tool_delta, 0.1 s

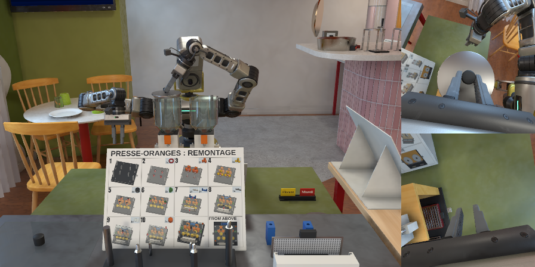R -377 541 1541, -1 96 -29, -100 0 3, 22. L -148 309 1552, -57 82 1, 2 0 100, 27. Base. Camera 762, -1 31 95, 100 2 0

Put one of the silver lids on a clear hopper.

R500500500 L498501501500500500491 B500500500
